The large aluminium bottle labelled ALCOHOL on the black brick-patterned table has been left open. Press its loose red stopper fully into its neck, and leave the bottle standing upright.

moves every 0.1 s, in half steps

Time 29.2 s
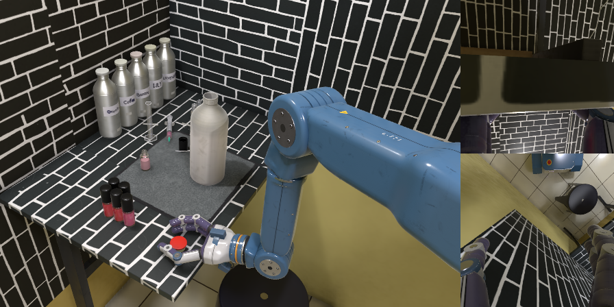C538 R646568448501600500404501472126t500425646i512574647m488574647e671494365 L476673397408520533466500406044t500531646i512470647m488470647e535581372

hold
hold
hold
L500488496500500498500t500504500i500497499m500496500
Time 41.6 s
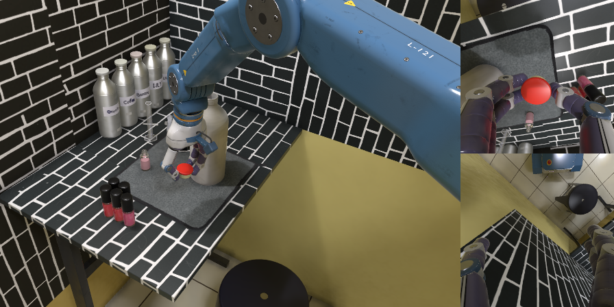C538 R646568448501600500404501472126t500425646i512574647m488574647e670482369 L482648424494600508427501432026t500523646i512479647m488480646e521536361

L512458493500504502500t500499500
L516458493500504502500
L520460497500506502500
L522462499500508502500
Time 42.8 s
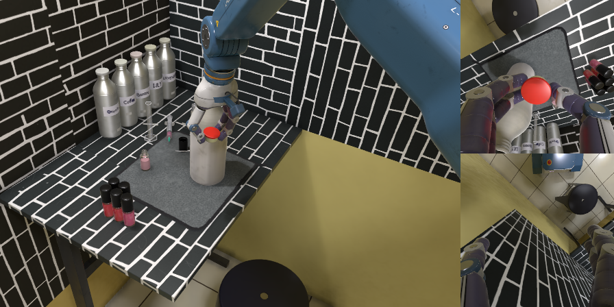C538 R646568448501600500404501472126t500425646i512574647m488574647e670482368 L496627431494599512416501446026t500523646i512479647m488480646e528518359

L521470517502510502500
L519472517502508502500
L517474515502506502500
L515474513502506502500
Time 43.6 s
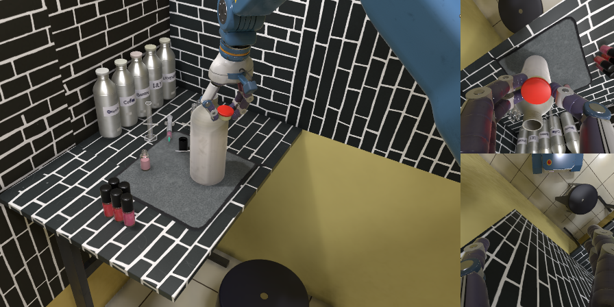C538 R646568448501600500404501472126t500425646i512574647m488574647e670482368 L503618439494599514411501454026t500523646i512479647m488480646e535514361

L502488498
hold
hold
hold
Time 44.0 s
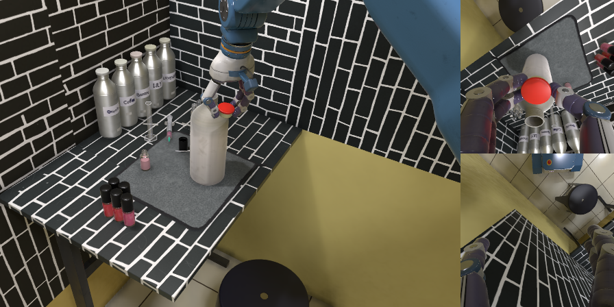C538 R646568448501600500404501472126t500425646i512574647m488574647e670482368 L503617440494599515411501455026t500523646i512479647m488480646e535513361

L498488496
L494476500
L492472506
L491476512
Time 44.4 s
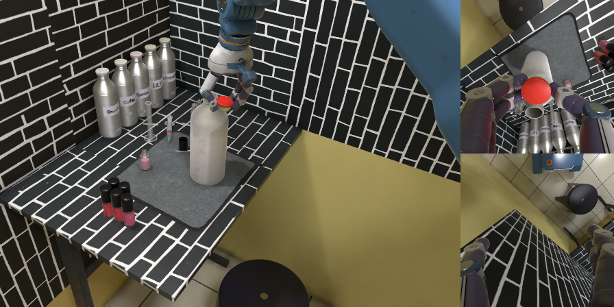C538 R646568448501600500404501472126t500425646i512574647m488574647e670482368 L502613442494599515411501455026t500523646i512479647m488480646e535513361

L489484519502500502500
L487490521
L489498521500500500500
L493502518
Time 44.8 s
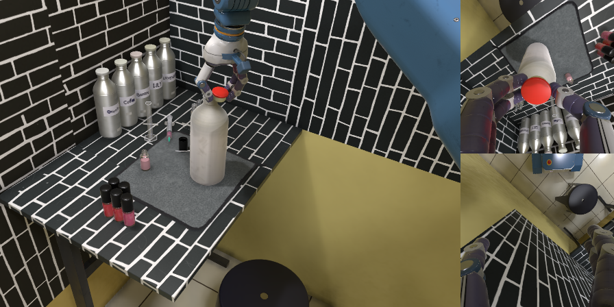C538 R646568448501600500404501472126t500425646i512574647m488574647e670482368 L499611448493599516411501455026t500523646i512479647m488480646e536517364

L495510512498500500500
L496518504
L500522498496500498500
L504524490494500496500
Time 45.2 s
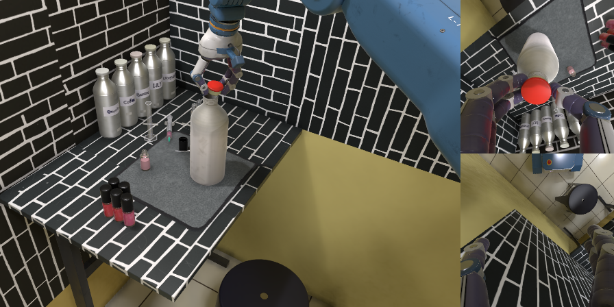C538 R646568448501600500404501472126t500425646i512574647m488574647e670482368 L496611455492598517411501455026t500523646i512479647m488480646e536525368

L509528480
L515530471
hold
L518528459
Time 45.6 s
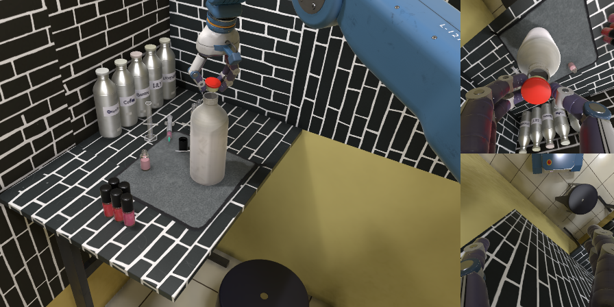C538 R646568448501600500404501472126t500425646i512574647m488574647e670482368 L495610457492598518411501455026t500523646i512479647m488480646e536530370

hold
L520532457
hold
hold
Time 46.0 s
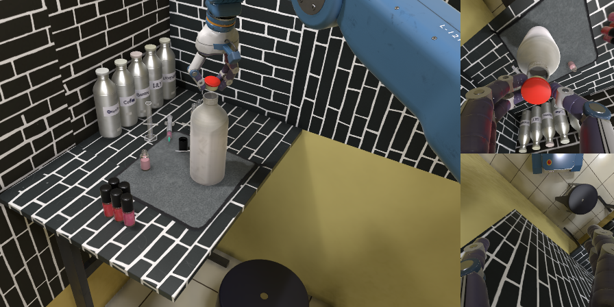C538 R646568448501600500404501472126t500425646i512574647m488574647e670482368 L494610458492598519411501455026t500523646i512479647m488480646e536530370

L522536455
hold
L522538453
L524542451
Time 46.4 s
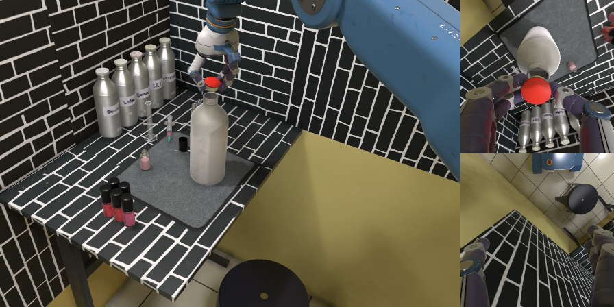C538 R646568448501600500404501472126t500425646i512574647m488574647e670482368 L494611457492598518411501455026t500523646i512479647m488480646e536530370

L522546451
L520546453
L520544455
L520542457
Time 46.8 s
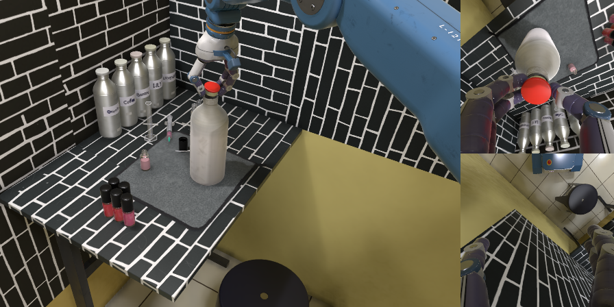C538 R646568448501600500404501472126t500425646i512574647m488574647e670482368 L494613456492598518411501455026t500523646i512479647m488480646e535530370

L520540457
hold
hold
hold
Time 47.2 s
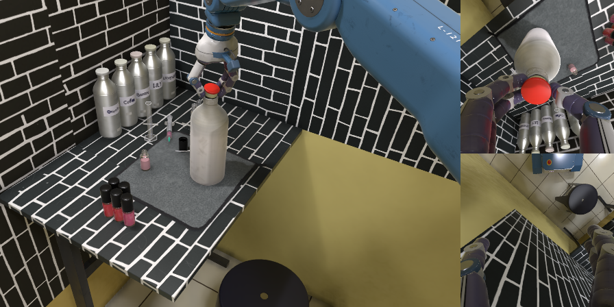C538 R646568448501600500404501472126t500425646i512574647m488574647e670482368 L494614457492598518411501455026t500523646i512479647m488480646e535531370

hold
hold
L522532455
hold
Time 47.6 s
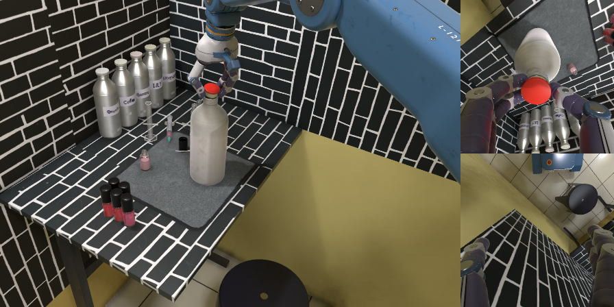C538 R646568448501600500404501472126t500425646i512574647m488574647e670482368 L494614456492598518411501455026t500523646i512479647m488480646e535531370

hold
L522532457
hold
hold
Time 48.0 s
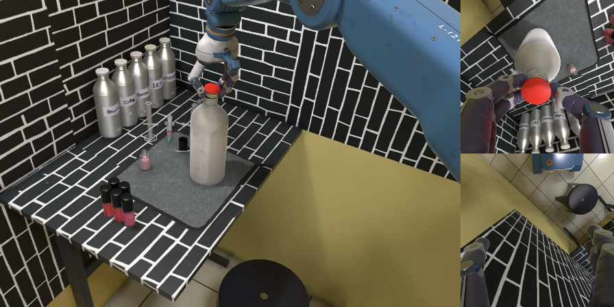C538 R646568448501600500404501472126t500425646i512574647m488574647e670482368 L494614456492598518411501455026t500523646i512479647m488480646e535530370

hold
L522534459
hold
hold
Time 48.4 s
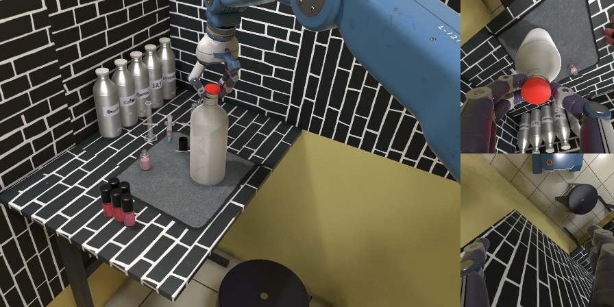C538 R646568448501600500404501472126t500425646i512574647m488574647e670482368 L495614457492598518411501455026t500523646i512479647m488480646e535531370

L520530457
hold
hold
hold
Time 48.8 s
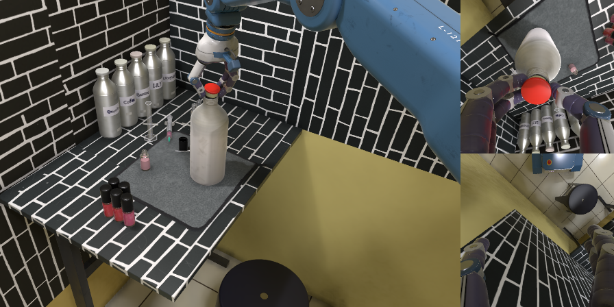C538 R646568448501600500404501472126t500425646i512574647m488574647e670482368 L495614457492598518411501455026t500523646i512479647m488480646e535531370

L520534457t500499500i500501500
Lt500499500i500501500
L520536455t500502500i500498500m500498500
Lt500503500i500497500m500497500
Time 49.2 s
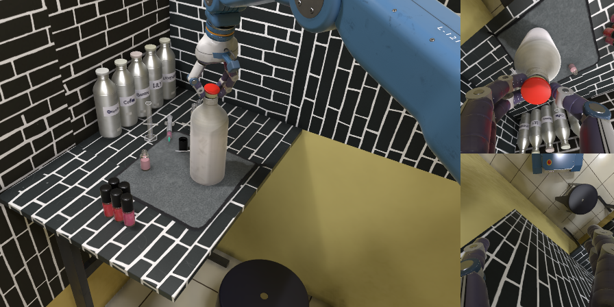C538 R646568448501600500404501472126t500425646i512574647m488574647e670482368 L494614457492598518411501455027t500523646i512479647m488479646e535531370

hold
hold
hold
hold
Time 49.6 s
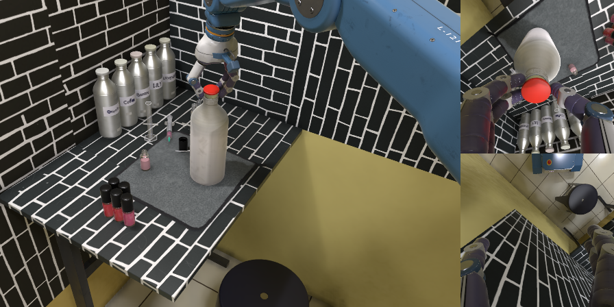C538 R646568448501600500404501472126t500425646i512574647m488574647e670482368 L494614457492598518411501455032t500525646i512476647m488477646e535531370

L522534457t500499499
L522536457
hold
L522534455
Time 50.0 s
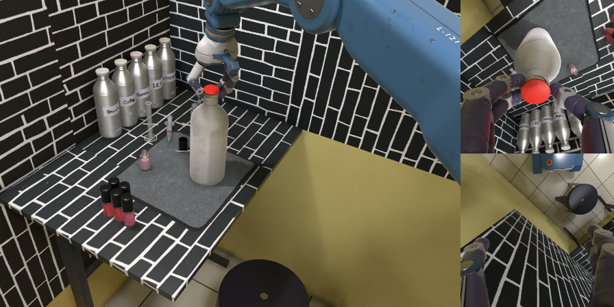C538 R646568448501600500404501472126t500425646i512574647m488574647e670482368 L494615457492598518411501455031t500525645i512476647m488477646e535532370

hold
hold
hold
hold
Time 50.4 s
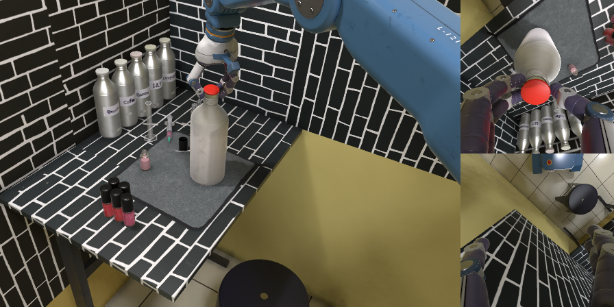C538 R646568448501600500404501472126t500425646i512574647m488574647e670482368 L494615457492598518411501455031t500525645i512476647m488477646e535532370

hold
L520532457
hold
L520534455
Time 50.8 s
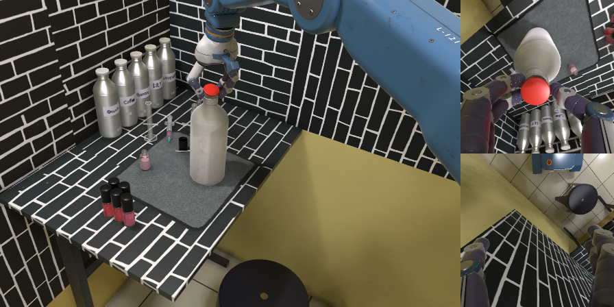C538 R646568448501600500404501472126t500425646i512574647m488574647e670482368 L494615457492598518411501455031t500525645i512476647m488477646e535532370

hold
hold
hold
Lt500503500m500497500
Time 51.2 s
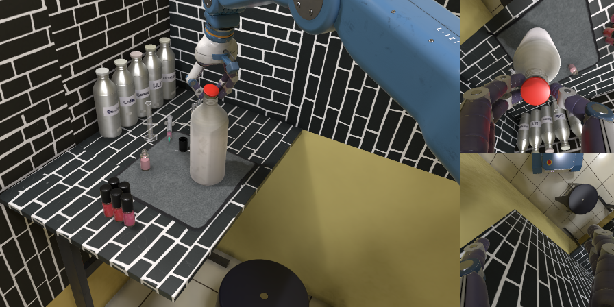C538 R646568448501600500404501472126t500425646i512574647m488574647e670482368 L494615457492598518411501455031t500525645i512476647m488477646e535532370

hold
Lm500497500
Lm500497500
hold
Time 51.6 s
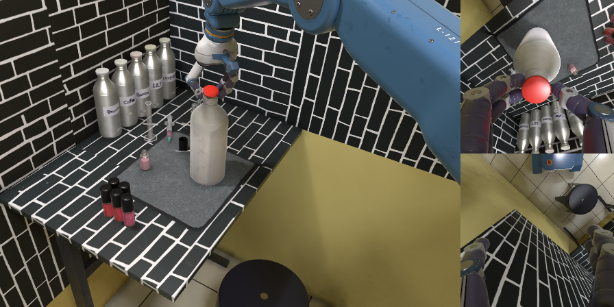C538 R646568448501600500404501472126t500425646i512574647m488574647e670482368 L494615457492598518411501455036t500527645i512476647m488473646e535532370

hold
hold
hold
hold
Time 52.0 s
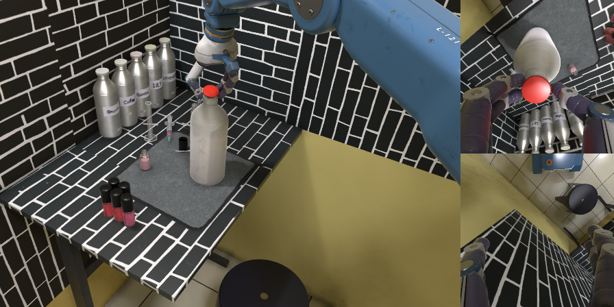C538 R646568448501600500404501472126t500425646i512574647m488574647e670482368 L494615457492598518411501455036t500527645i512476647m488472646e535532370

Lt500503500i500494499m500498500
hold
hold
hold
